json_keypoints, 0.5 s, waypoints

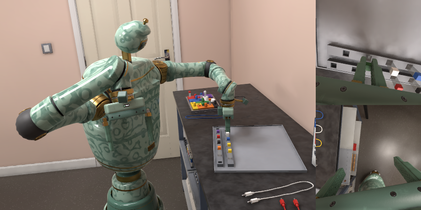R 367 -422 300, 23 -20 -95, -62 -78 1, 110. L 423 267 54, -1 -1 -100, 37 -93 1, 12. Base. Camera 887 -1104 702, -49 80 -33, 86 49 -9
{"right": {"points": [339.2, -398.9, 414.7, 407.7, -371.3, 299.9, 327.1, -473.3, 301.0]}, "left": {"points": [423.5, 268.6, 173.7, 428.6, 252.3, 53.8, 416.6, 282.3, 53.6]}, "base": [0.0, 0.0, 0.000]}

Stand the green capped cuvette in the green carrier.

{"right": {"points": [339.1, -398.6, 414.8, 407.6, -371.0, 300.0, 327.0, -473.1, 301.1]}, "left": {"points": [422.4, 272.9, 212.1, 425.2, 262.2, 92.1, 417.6, 281.0, 92.0]}, "base": [-0.1, 0.1, 0.000]}
